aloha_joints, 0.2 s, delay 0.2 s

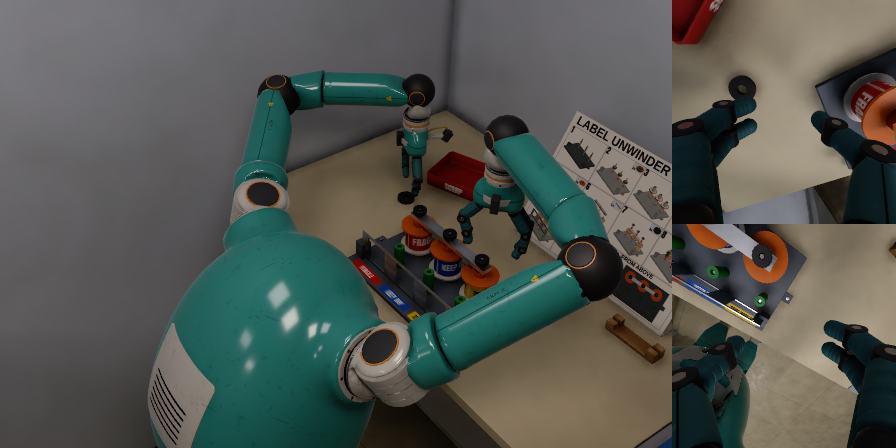R joints 141 58 -80 105 122 -94 130, 413 -61 1087, 1 1 -100, 63 -78 -1, 75, tips 0 -47 145, 12 45 147, -12 45 147. L joints 109 85 -74 99 -77 93 -77, 510 326 954, -1 0 -100, -45 -89 0, 52, tips 0 35 145, 12 -34 146, -12 -34 146. Torso joints 399. Base. Camera -437 -959 2104, 39 68 -63, 86 -51 -2
[1.904, 1.481, -1.290, 1.727, -1.350, 1.618, -1.344, 0.41, 0.000, 0.035, 0.145, 0.012, -0.034, 0.146, -0.012, -0.034, 0.146, 2.466, 1.009, -1.389, 1.827, 2.132, -1.648, 2.274, 0.59, 0.000, -0.047, 0.145, 0.012, 0.045, 0.147, -0.012, 0.045, 0.147, 0.399, 0.000, 0.000, 0.000]

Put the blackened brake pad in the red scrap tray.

[1.854, 1.487, -1.365, 1.582, -1.384, 1.529, -0.825, 0.42, 0.000, 0.035, 0.145, 0.012, -0.034, 0.146, -0.012, -0.034, 0.146, 2.466, 1.007, -1.390, 1.825, 2.133, -1.650, 2.275, 0.60, 0.000, -0.047, 0.145, 0.012, 0.046, 0.147, -0.012, 0.046, 0.147, 0.399, 0.000, 0.000, 0.000]
